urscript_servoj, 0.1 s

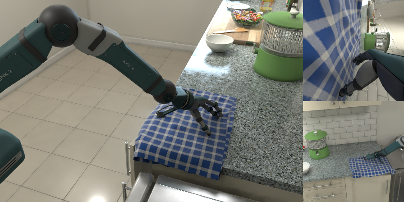R joints 52 49 87 -14 -57, 493 -590 924, -9 -70 -71, 98 -18 5, 89, tips 14 -5 124, 21 99 125, 4 99 125. Torso joints 631. Camera -310 -640 1523, 79 27 -55, 33 -94 1
servoj([0.9100, 0.8558, 1.5269, -0.2465, -0.9924])
rq_move(19)
set_thumb([0.014, -0.005, 0.124])
set_index([0.021, 0.099, 0.125])
set_middle([0.004, 0.099, 0.125])
set_torso([0.631])

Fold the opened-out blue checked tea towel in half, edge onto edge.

servoj([0.9100, 0.8643, 1.5231, -0.2499, -0.9919])
set_thumb([0.016, -0.005, 0.124])
set_index([0.021, 0.099, 0.126])
